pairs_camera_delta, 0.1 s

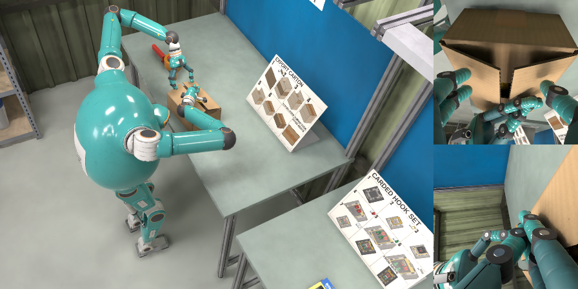R -105 -305 2033, 19 -62 76, -10 76 64, 0, tips 0 22 143, 12 25 158, -12 19 157. L -172 -316 2061, 21 88 42, 81 -40 43, 83, tips 0 51 146, 12 -49 147, -12 -49 147. Base. Camera 1571, 6 -62 -78

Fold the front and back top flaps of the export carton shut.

R: position x=+0 y=+3 z=+7 rotation rx=+0.3 ry=+0.2 rz=+0.0 thumb thumb_x=+0 thumb_y=+16 thumb_z=-12 index index_x=+0 index_y=-10 index_z=-1 middle middle_x=+0 middle_y=-27 middle_z=-7 | L: position x=-7 y=-22 z=-3 rotation rx=+0.9 ry=+0.9 rz=-0.6 grip=+21 thumb thumb_x=+0 thumb_y=+10 thumb_z=+0 index index_x=+0 index_y=-11 index_z=+0 middle middle_x=+0 middle_y=-10 middle_z=+0 | base forward=+0 left=+0 turn_left=+0.0
